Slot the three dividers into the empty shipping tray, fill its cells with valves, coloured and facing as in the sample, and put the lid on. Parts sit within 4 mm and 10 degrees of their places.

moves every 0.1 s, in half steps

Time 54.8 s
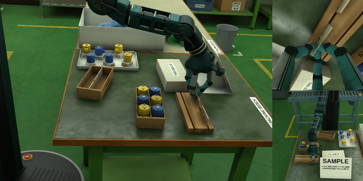C530 R559636495500600499400500492000t500489652i506504652m494503652e478562502

Rt500515492i481489487m520488486
R500498500i481489486m520488485
R500494500
R498490501
R498488501
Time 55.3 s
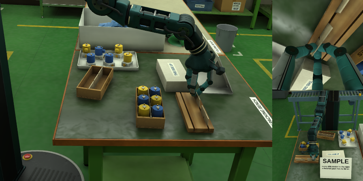C530 R559635495500600499400500492000t500489652i506503652m495503652e478562502

R500492500
R500496500
hold
hold
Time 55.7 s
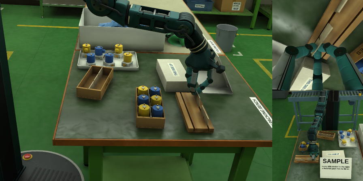C530 R559634495500600499400500492000t500489652i506503652m495503652e478563502

hold
R500490500e500490500
R500474500e500474500
R500458500e500462500
